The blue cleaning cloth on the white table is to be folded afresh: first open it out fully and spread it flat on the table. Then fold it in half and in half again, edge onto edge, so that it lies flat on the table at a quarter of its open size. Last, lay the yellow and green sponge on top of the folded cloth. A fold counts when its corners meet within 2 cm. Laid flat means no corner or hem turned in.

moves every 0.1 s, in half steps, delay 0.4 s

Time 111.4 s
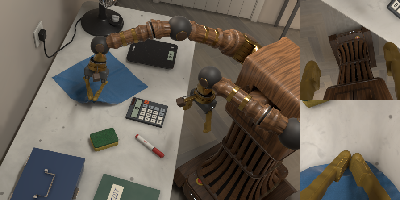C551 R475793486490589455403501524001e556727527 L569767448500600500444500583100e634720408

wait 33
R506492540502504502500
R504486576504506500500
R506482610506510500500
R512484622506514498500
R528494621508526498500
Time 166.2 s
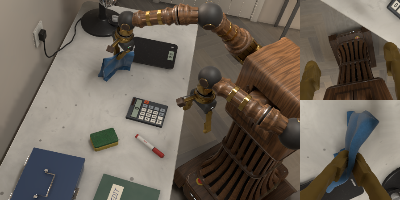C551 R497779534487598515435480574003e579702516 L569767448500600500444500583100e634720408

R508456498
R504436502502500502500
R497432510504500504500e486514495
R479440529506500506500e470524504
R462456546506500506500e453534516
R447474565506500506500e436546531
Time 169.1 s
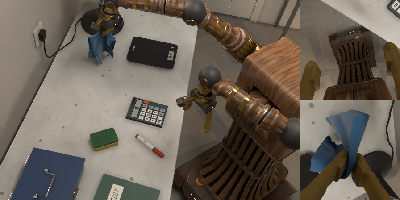C551 R479767555480596522437470572003e567709529 L569767448500600500444500583100e634720408

hold
hold
hold
hold
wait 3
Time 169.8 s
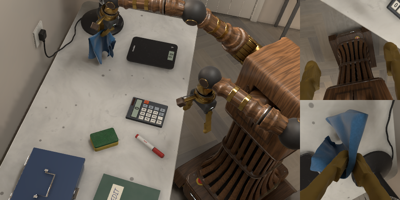C551 R479767555480595522437470572003e567709529 L569767448500600500444500583100e634720408

hold
hold
hold
hold
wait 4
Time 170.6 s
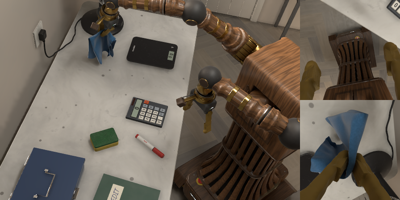C551 R479767555480595522437470572003e567709529 L569767448500600500444500583100e634720408

hold
hold
hold
hold
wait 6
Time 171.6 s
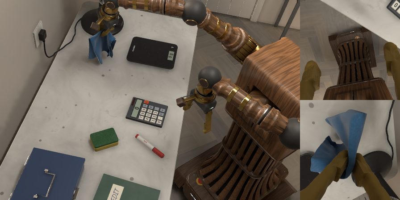C551 R479767555480595522437470572003e567709529 L569767448500600500444500583100e634720408

hold
hold
hold
hold
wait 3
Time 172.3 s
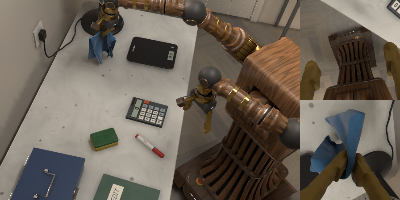C551 R479767555480595522437470572003e567709529 L569767448500600500444500583100e634720408

hold
hold
hold
hold
hold
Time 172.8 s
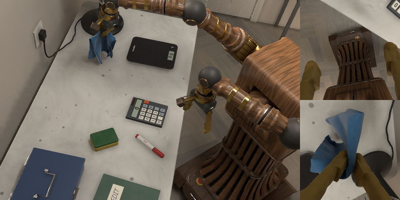C551 R479767555480595522437470572003e567709529 L569767448500600500444500583100e634720408

hold
hold
hold
hold
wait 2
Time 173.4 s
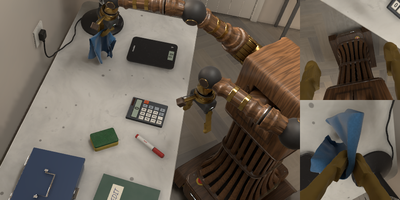C551 R479767555480595522437470572003e567709529 L569767448500600500444500583100e634720408

hold
hold
hold
hold
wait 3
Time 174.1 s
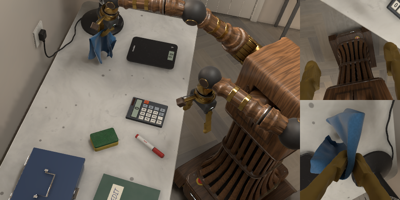C551 R479767555480595522437470572003e567709529 L569767448500600500444500583100e634720408

hold
hold
hold
hold
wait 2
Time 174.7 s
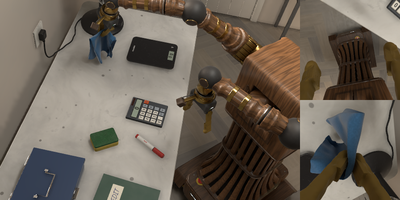C551 R479767555480596522437470572003e567709529 L569767448500600500444500583100e634720408

hold
hold
hold
hold
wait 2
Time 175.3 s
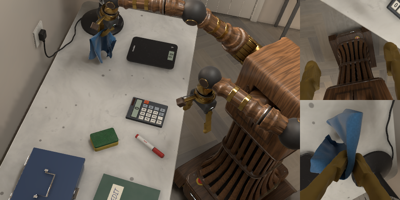C551 R479767555480595522437470572003e567709529 L569767448500600500444500583100e634720408

hold
hold
hold
hold
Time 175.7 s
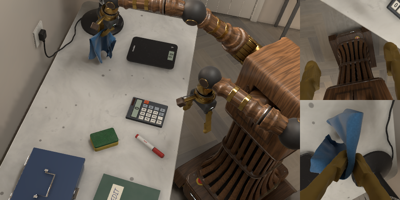C551 R479767555480595522437470572003e567709529 L569767448500600500444500583100e634720408

hold
hold
hold
hold
hold
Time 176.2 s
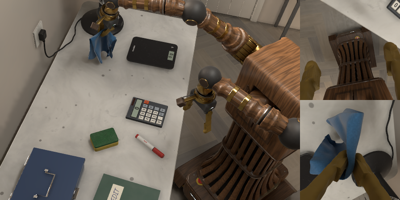C551 R479767555480595522437470572003e567709529 L569767448500600500444500583100e634720408

hold
hold
hold
hold
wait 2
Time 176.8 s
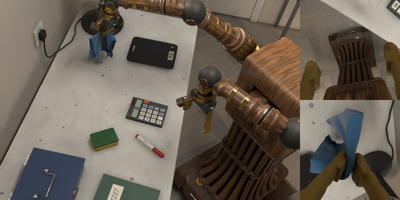C551 R479767555480595522437470572003e567709529 L569767448500600500444500583100e634720408

hold
hold
hold
hold
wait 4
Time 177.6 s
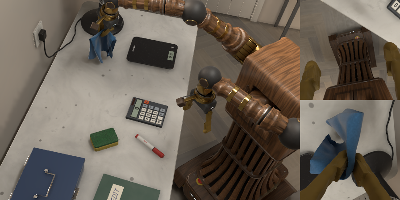C551 R479767555480595522437470572003e567709529 L569767448500600500444500583100e634720408

hold
hold
hold
hold
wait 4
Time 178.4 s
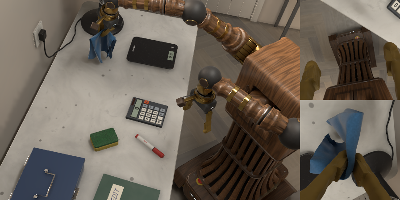C551 R479767555480595522437470572003e567709529 L569767448500600500444500583100e634720408

hold
hold
hold
hold
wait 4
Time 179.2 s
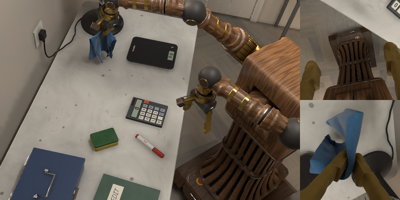C551 R479767555480595522437470572003e567709529 L569767448500600500444500583100e634720408

hold
hold
hold
hold
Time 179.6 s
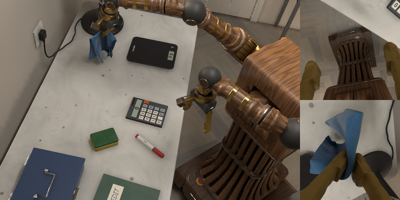C551 R479767555480595522437470572003e567709529 L569767448500600500444500583100e634720408

hold
hold
hold
hold
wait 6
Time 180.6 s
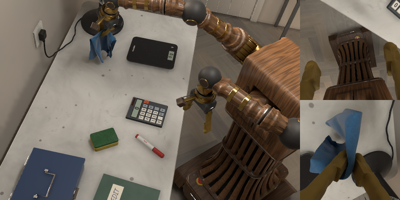C551 R479767555480595522437470572003e567709529 L569767448500600500444500583100e634720408

hold
hold
hold
hold
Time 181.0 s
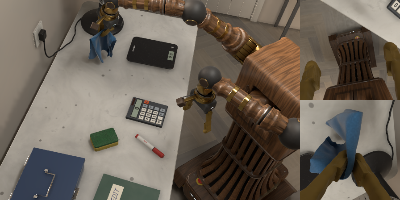C551 R479767555480595522437470572003e567709529 L569767448500600500444500583100e634720408

hold
hold
hold
hold
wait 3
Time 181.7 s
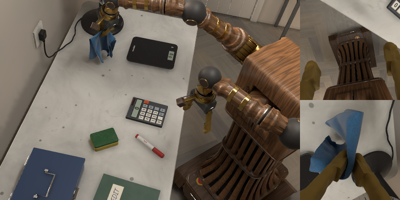C551 R479767555480595522437470572003e567709529 L569767448500600500444500583100e634720408

hold
hold
hold
hold
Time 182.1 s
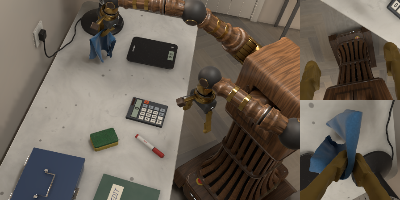C551 R479767555480595522437470572003e567709529 L569767448500600500444500583100e634720408

hold
hold
hold
hold
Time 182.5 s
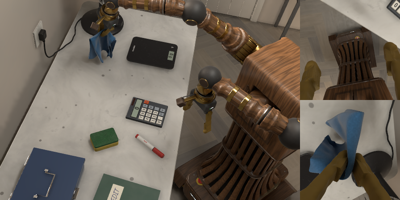C551 R479767555480595522437470572003e567709529 L569767448500600500444500583100e634720408

hold
hold
hold
hold
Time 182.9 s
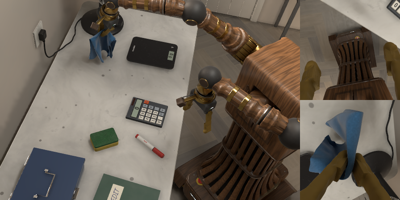C551 R479767555480595522437470572003e567709529 L569767448500600500444500583100e634720408

hold
hold
hold
hold
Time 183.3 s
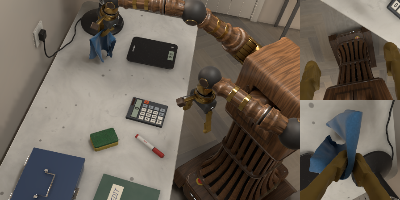C551 R479767555480595522437470572003e567709529 L569767448500600500444500583100e634720408

hold
hold
hold
hold
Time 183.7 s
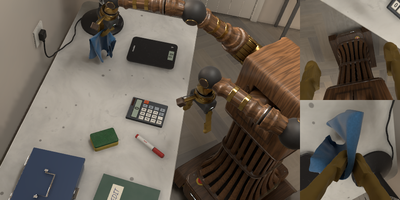C551 R479767555480595522437470572003e567709529 L569767448500600500444500583100e634720408

hold
hold
hold
hold
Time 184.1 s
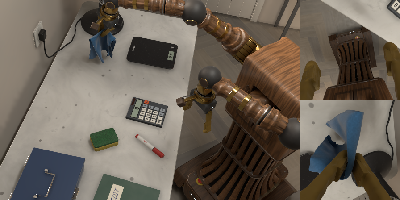C551 R479767555480595522437470572003e567709529 L569767448500600500444500583100e634720408

hold
hold
hold
hold
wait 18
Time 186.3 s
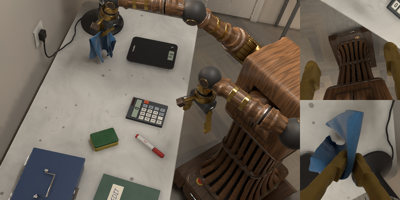C551 R479767555480595522437470572003e567709529 L569767448500600500444500583100e634720408

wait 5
R508498500498502500500
R515498489496518496500
R525496479490536495500
R530496468486554493500
R530496464482568491500
R526498461476580493500
R518500461472588493500
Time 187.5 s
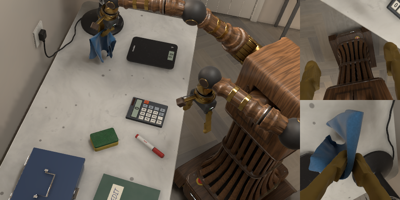C551 R480767554482596522440472575003e567710528 L569767448500600500444500583100e634720408

R510500461470596498500
R502500462468602502500
R494500464468608508500
R486500465469610514500
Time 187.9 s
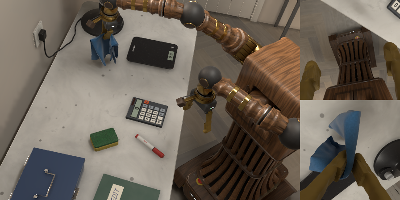C551 R483766548493598516472483595003e564713528 L569767448500600500444500583100e634720408

R476500469471612520500
R467500472473610523500e487526483
R459500476477606525500
R453502480481600527500
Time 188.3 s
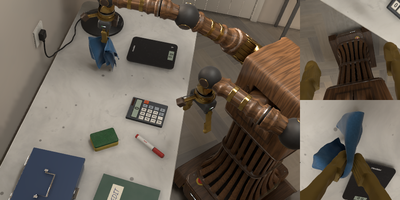C551 R482766542497600501529500596003e562716531 L569767448500600500444500583100e634720408

R449502485487594527500
R447502491491586526500
R446502495495574524500
R448502499497562520500
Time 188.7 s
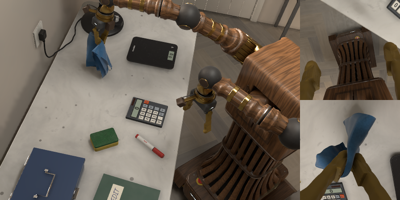C551 R476766537483598493577518561003e563715528 L569767448500600500444500583100e634720408

R464502500499542514500
hold
hold
hold
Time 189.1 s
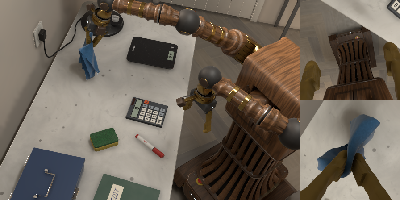C551 R466767535468595501593531519003e561720524 L569767448500600500444500583100e634720408

hold
hold
hold
hold
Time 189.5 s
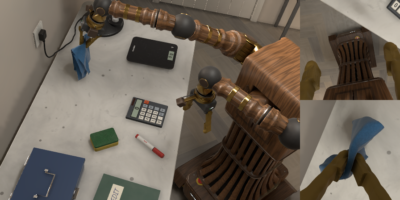C551 R462767535464593505593536506003e559723524 L569767448500600500444500583100e634720408

hold
hold
hold
hold
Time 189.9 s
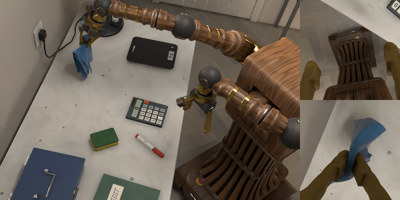C551 R462767535464593505593536506003e559723524 L569767448500600500444500583100e634720408

hold
hold
hold
hold
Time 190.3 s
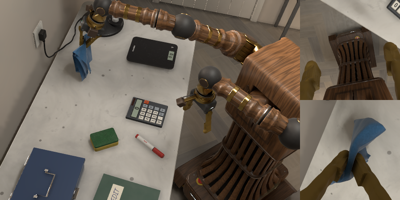C551 R462767535464593505593536506003e559723524 L569767448500600500444500583100e634720408

hold
hold
hold
hold
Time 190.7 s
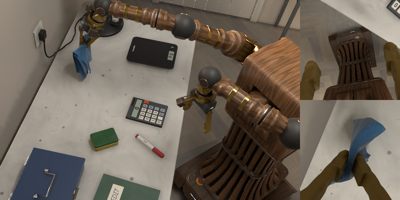C551 R462767535464593505593536506003e559723525 L569767448500600500444500583100e634720408

hold
hold
hold
hold
hold
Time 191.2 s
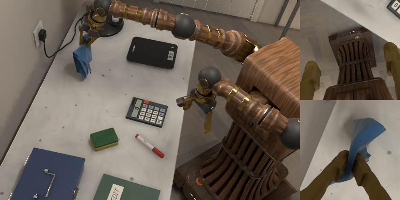C551 R462767535464593505593536506003e559723525 L569767448500600500444500583100e634720408

hold
hold
hold
hold
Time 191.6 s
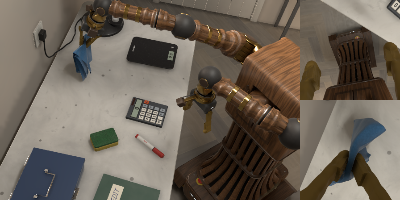C551 R462767535464593505593536506003e559723525 L569767448500600500444500583100e634720408

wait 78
R516518501502498502500
R524536499502494502500
R542538496502494502500
R560528493502496504500
R581522488503498510500e554464423
R601526487503500514500e572458414
R615538486503502518500
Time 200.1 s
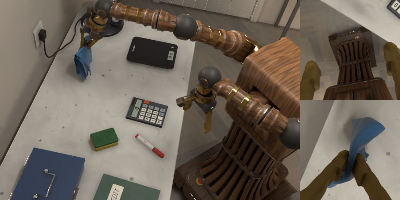C551 R465772535463593505593536509003e562720520 L569767448500600500444500583100e634720408

R623548486501506522500
R626558488495516526500
R626564488492524530500
R610560494489524527500
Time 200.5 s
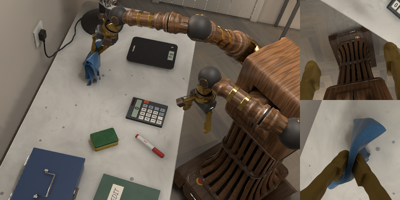C551 R478776532456590506590543510003e575709508 L569767448501600500444500583100e634720408

R594556505493522520500
R577548508495518514500e484450653
R564540501495516514500e463472678
R560538493493512518500e452502653
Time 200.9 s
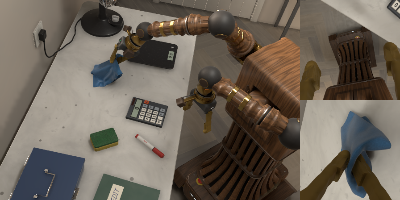C551 R498786529442581507581559498003e590698507 L569767448500600500444500583100e634720408

R569548488491514524500e438532611
R577556486490514531500e424552580
R575556486489510529500e422558544
R564546489493504522500e431554512
